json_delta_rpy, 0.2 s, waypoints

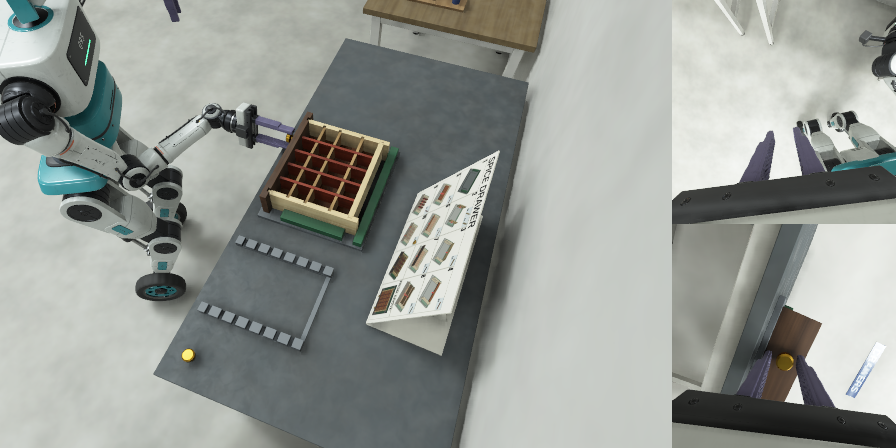R 632 -150 50, 86 -51 0, 13 22 97, 45. L 331 301 196, 0 0 -100, -9 -100 0, 34. Base. Camera 624 -1028 1021, 9 50 -86, 99 -17 0

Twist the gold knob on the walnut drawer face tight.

{"right": {"position": {"x": -0.2, "y": -1.0, "z": -1.0}, "rotation": {"roll": -0.6, "pitch": 0.6, "yaw": 0.1}}, "left": {"position": {"x": 0.2, "y": -0.1, "z": 0.4}, "rotation": {"roll": 0.4, "pitch": 0.0, "yaw": 0.0}}, "base": {"forward": 0.2, "left": -0.1, "turn_left": 0.0}}
